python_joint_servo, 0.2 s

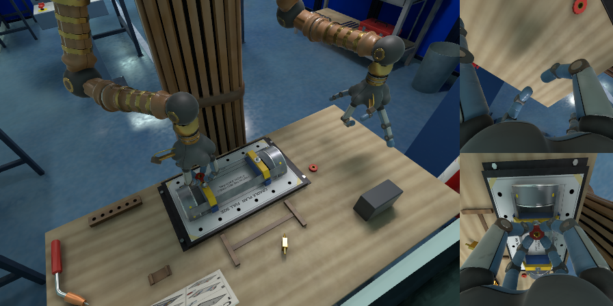R joints -81 -23 39 119 14 -100 -101, 374 -94 149, 1 0 -100, -85 53 -1, 27, tips 0 -22 178, 23 0 178, 0 25 178, -23 0 178. L joints -31 -33 56 116 27 -96 85, 298 525 154, 0 0 -100, 20 -98 0, 31, tips 0 26 162, 146 0 157, 0 -25 163, -145 0 158. Torso joints 695. Base. Camera 885 -69 813, -65 11 -75, 23 97 -6
right.servo_j([-1.422, -0.409, 0.683, 2.076, 0.251, -1.744, -1.755])
right.gripper.move(0.027)
right.move_thumb(0.000, -0.022, 0.178)
right.move_index(0.023, 0.000, 0.178)
right.move_middle(0.000, 0.025, 0.178)
right.move_ring(-0.023, 0.000, 0.178)
left.servo_j([-0.539, -0.570, 0.971, 2.029, 0.464, -1.671, 1.476])
left.gripper.move(0.031)
left.move_thumb(0.000, 0.026, 0.162)
left.move_index(0.146, 0.000, 0.157)
left.move_middle(0.000, -0.025, 0.163)
left.move_ring(-0.145, 0.000, 0.158)
torso.move(0.695)
base.move(0.000, 0.000, 0.000)

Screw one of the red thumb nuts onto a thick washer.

right.servo_j([-1.429, -0.415, 0.667, 2.047, 0.255, -1.701, -1.776])
right.gripper.move(0.013)
right.move_thumb(0.000, -0.008, 0.170)
right.move_index(0.001, -0.001, 0.165)
right.move_middle(0.001, 0.003, 0.166)
right.move_ring(0.001, 0.001, 0.165)
left.gripper.move(0.032)
left.move_index(0.146, 0.000, 0.158)
left.move_middle(0.000, -0.026, 0.162)
left.move_ring(-0.146, 0.000, 0.158)
base.move(0.000, 0.000, -0.001)
